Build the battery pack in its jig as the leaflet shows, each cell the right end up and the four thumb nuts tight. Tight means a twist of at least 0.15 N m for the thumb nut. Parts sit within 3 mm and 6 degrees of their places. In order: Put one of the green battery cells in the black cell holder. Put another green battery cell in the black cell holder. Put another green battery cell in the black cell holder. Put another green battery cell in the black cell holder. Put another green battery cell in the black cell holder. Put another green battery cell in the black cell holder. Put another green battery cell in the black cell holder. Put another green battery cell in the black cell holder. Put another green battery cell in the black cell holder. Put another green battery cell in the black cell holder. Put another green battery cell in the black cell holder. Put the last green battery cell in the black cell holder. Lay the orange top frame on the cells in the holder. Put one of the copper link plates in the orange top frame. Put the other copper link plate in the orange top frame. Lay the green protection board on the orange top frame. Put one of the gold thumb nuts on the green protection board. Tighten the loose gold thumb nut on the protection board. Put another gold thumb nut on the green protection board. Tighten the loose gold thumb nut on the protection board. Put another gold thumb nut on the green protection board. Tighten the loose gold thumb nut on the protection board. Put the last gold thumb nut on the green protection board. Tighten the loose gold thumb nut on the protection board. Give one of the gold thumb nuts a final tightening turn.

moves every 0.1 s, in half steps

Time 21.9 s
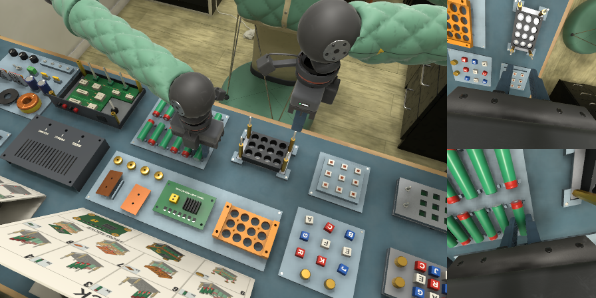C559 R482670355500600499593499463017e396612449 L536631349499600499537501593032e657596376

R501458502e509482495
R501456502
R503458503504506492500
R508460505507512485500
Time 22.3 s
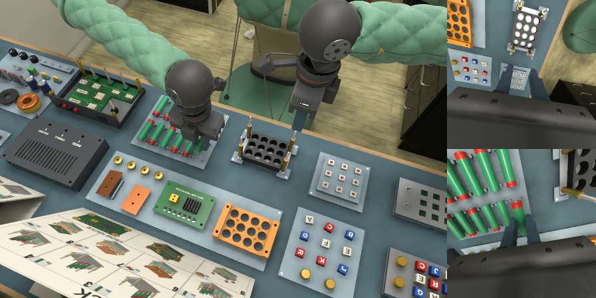C559 R483662355504600501592497461017e396608449 L536630349499600499537501593032e657596376

R510466509509516479500
R513462512509516478500
R516462513509518478500
R520462514509518478500
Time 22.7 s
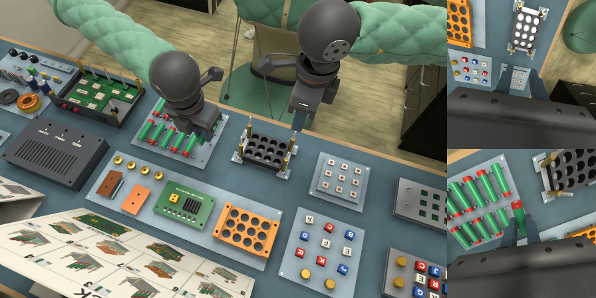C559 R486655357519598506585486449017e394610451 L536630349499600499537501593032e657596376

R522466513510518475500
R522466513511520472500
R519468512511520472500
R521468511511520472500
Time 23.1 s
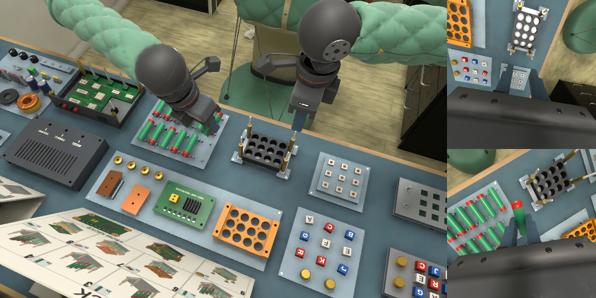C559 R490648360538592509573476436017e392613453 L536630349499600499537501593032e657596376

R522472509511520472500
R524474506511522472500
R521478505511522472500e494532507
R521484505512522470500 Le492500495
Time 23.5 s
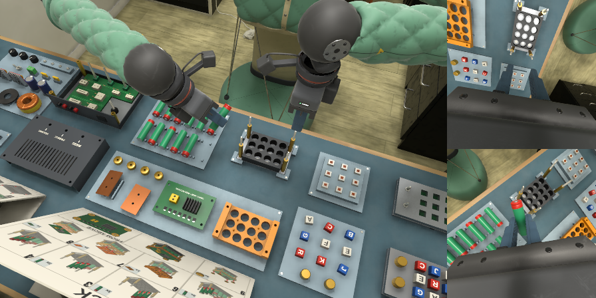C559 R495644361557582509557469424017e390618455 L536631349499600499537501593032e657597376

R523486504512522470500e491546510
R523482504512522470500
R521492505512522470500
R522484500512524468500
